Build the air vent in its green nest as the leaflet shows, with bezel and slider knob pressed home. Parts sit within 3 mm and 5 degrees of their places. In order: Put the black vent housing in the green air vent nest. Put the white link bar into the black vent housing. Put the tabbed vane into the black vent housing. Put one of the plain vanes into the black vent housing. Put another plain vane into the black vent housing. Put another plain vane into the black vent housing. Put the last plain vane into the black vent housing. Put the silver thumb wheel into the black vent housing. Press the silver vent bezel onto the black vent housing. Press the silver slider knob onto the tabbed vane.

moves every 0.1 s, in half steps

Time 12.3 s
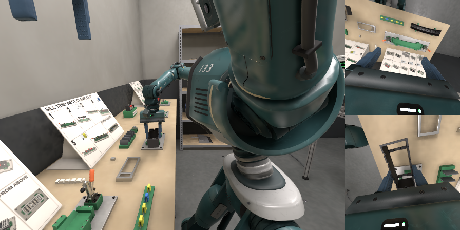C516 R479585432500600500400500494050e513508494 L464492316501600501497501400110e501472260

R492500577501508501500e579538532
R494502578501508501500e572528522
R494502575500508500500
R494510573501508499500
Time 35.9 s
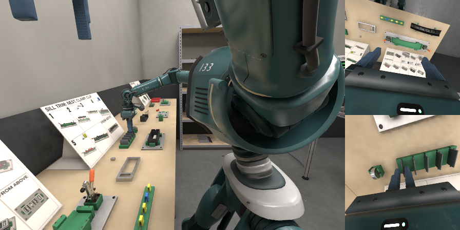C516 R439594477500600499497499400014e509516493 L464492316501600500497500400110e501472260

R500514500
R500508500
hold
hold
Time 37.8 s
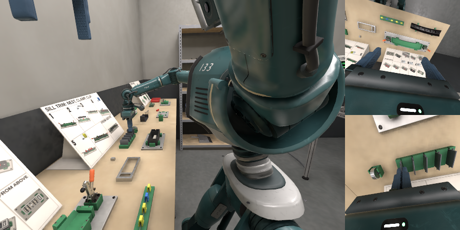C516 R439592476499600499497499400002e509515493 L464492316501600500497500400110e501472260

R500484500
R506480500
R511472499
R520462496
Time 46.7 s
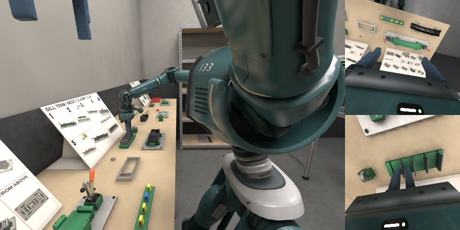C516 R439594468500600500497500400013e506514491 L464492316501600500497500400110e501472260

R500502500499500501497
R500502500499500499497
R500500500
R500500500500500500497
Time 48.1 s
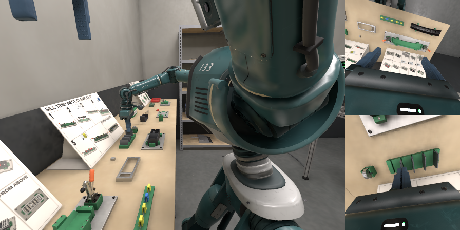C516 R439590468499600499497499400002e508513492 L464492316501600500497500400110e501472260

R506482500
R514474499
R525464499
R538462497
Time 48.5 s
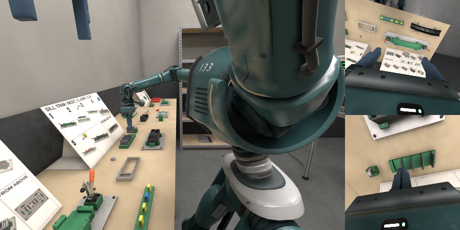C516 R442584468499600499497499400002e511512494 L464492316501600500497500400110e501472260

R552472496
R561482493
R565488491
R563490493501500499500
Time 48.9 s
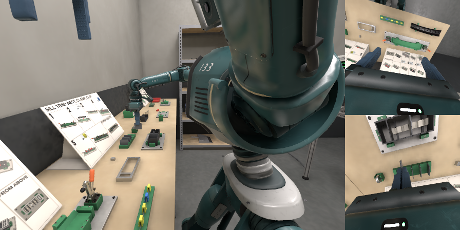C516 R455579467499600499497499400002e523513498 L464492316501600500497500400110e501472260

R565496494
R566500495
R565502497
R561506499
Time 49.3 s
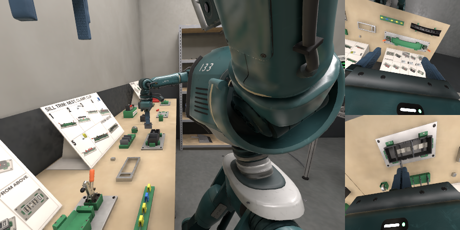C516 R469579466499600500497500400002e536517501 L464492316501600500497500400110e501472260

R545514498
R528520499
R514516499
hold
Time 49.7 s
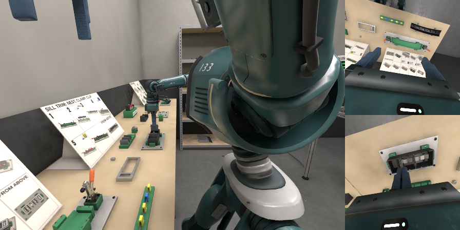C516 R476582465500600500497500400002e543519501 L464492316501600500497500400110e501472260

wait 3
R499500501
R499502501
hold
R500504500
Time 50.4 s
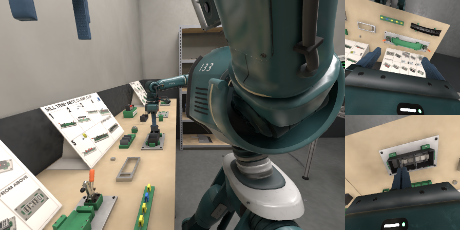C516 R476582466500600500497500400002e542519501 L464492316501600500497500400110e501472260

hold
R500504500
hold
R499504499
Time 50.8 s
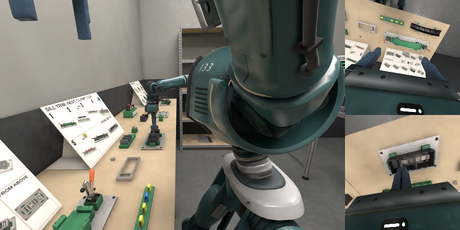C516 R476583466500600500497500400002e542519501 L464492316501600500497500400110e501472260

hold
R500504500
hold
R500504500
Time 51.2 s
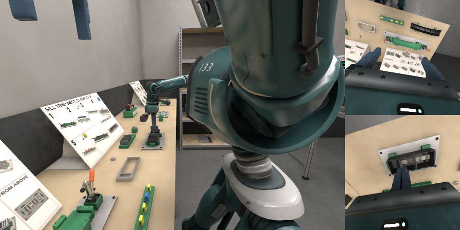C516 R476584465500600500497500400002e542519501 L464492316501600500497500400110e501472260

R500508500
R501510501
R501508501
R500508500
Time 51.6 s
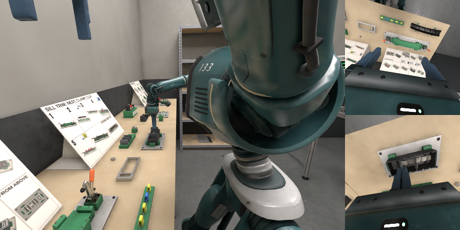C516 R476586466500600500497500400002e542519501 L464492316501600500497500400110e501472260

R500510500
R500510500
R499510501
R500510500
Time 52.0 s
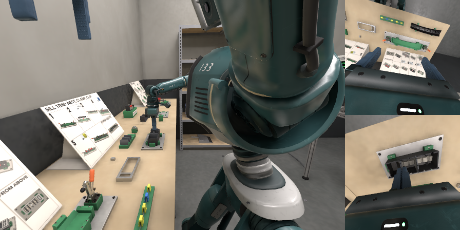C516 R476588466500600500497500400002e542519501 L464492316501600500497500400110e501472260

R500508500
R499506499
R499504499
R500504500
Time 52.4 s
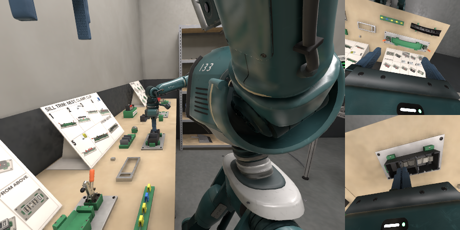C516 R476589466500600500497500400002e541519501 L464492316501600500497500400110e501472260

R500504500
R500504500
hold
R501502499
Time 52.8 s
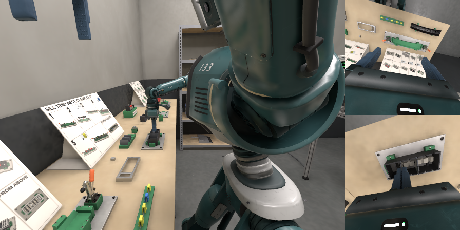C516 R476590466500600500497500400002e541519501 L464492316501600500497500400110e501472260

R501504499
R500504500
hold
R500502500
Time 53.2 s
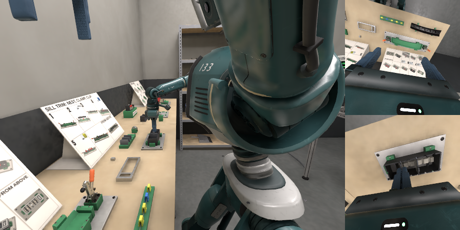C516 R476591465500600500497500400002e541519501 L464492316501600500497500400110e501472260

R500504500
hold
R500500500
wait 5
R500500500500500500514
R500500500500500500510
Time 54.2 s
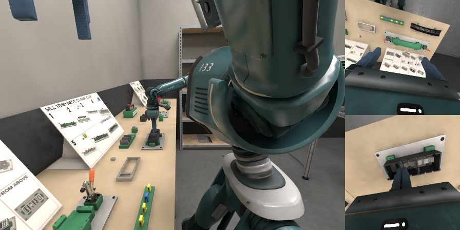C516 R476591465500600500497500400005e541519501 L464492316501600500497500400110e501472260

hold
hold
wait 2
R500494500
R501488501
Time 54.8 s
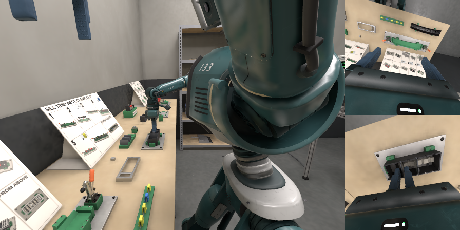C516 R476590465500600500497500400012e541519501 L464492316501600500497500400110e501472260

R501482501
R500478500
R500482500
R497486500500500500503
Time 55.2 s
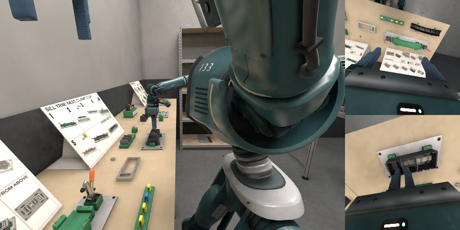C516 R476586465500600500497500400012e542519501 L464492316501600500497500400110e501472260

R483488498
R467490494
R449492491500498500500
R436496490
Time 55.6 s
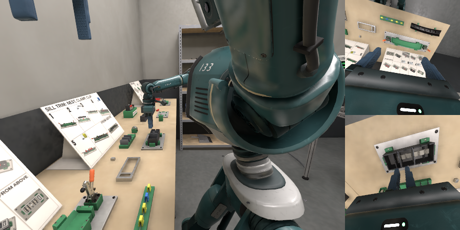C516 R469584464500600500497500400015e535517500 L464492316501600500497500400110e501472260

R430500488
R430504488
R430506488
R430506488e432488476
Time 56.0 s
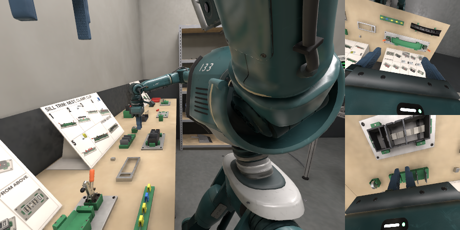C516 R454585462500600500498500400015e519515497 L464492316500600500497500400110e501472260

R432512489e435486473
R436518490e441498473
R452522497e455506478
R470524500
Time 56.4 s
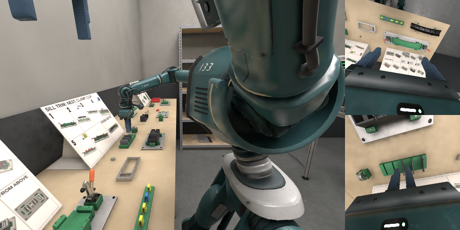C516 R440588460500600500498500400015e506514491 L464492316501600500497500400110e501472260

R486522501
R496520502
R499520501
R500520500
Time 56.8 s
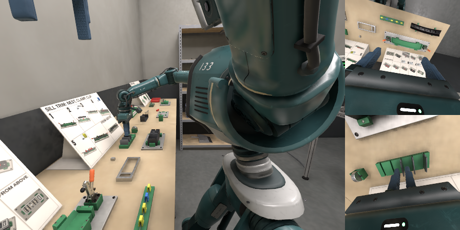C516 R438593460500600500498500400015e504516490 L464492316501600500497500400110e501472260

R500512500
hold
hold
R501500501500502500496
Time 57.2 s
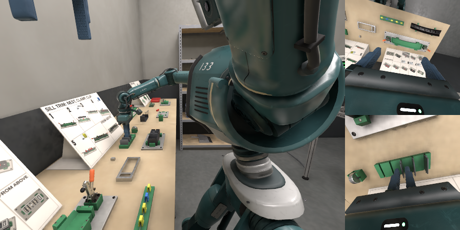C516 R438595460499600500497500400015e504516490 L464492316501600500497500400110e501472260

hold
R500502500499502501497
hold
R500500500500500500497
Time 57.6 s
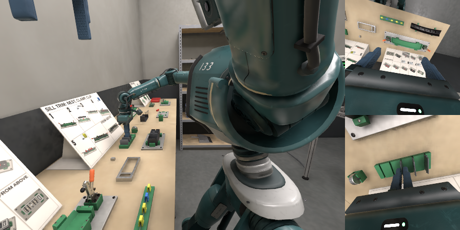C516 R439595460499600499496499400003e504516490 L464492316501600500497500400110e501472260

hold
hold
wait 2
R501494501
R501488501
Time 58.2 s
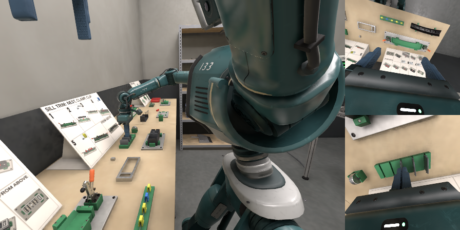C516 R439594460499600499496499400002e504516490 L464492316501600500497500400110e501472260

R500482500
R500478500
R500480500
R501484501
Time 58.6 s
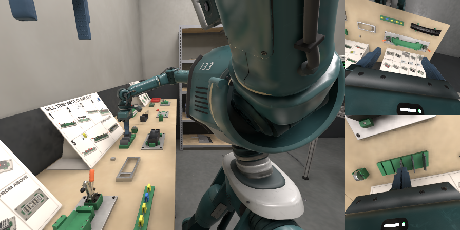C516 R439590460499600500496500400002e505515491 L464492316501600500497500400110e501472260

R507480501
R514474499
R525466499
R538462500
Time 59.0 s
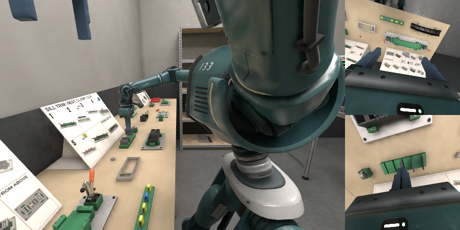C516 R442584460499600500496500400002e509513493 L464492316501600500497500400110e501472260

R551470500
R560484503
R564490504500498497500
R565490503
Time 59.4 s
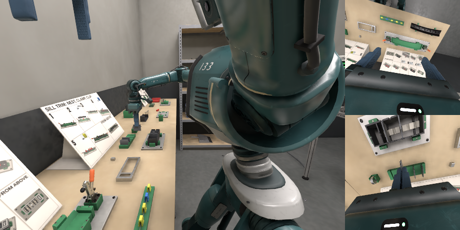C516 R455580461499600500497500400002e520514497 L464492316501600500497500400110e501472260

R565494500
R565498500
R564504498
R561508499500500500500
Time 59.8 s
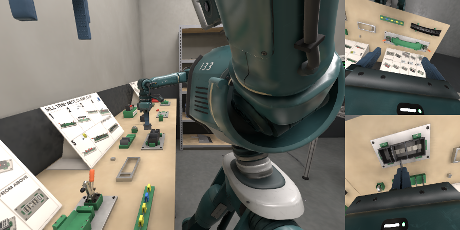C516 R469579461499600500497500400002e533516500 L464492316501600500497501400110e501472260

R547514499
R530520500
R513516501
R503506500
